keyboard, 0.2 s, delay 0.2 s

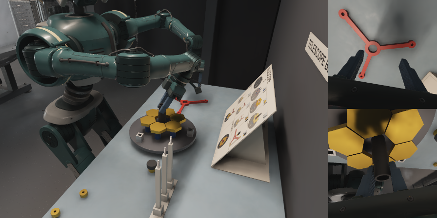R -4 444 783, -49 86 -12, 19 -2 -98, 27. L 145 471 1086, 0 100 0, 99 0 -16, 69. Base. Camera 1382, 1 50 87, 100 -1 0

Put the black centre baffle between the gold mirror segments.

R> d1 f4 w2 x27
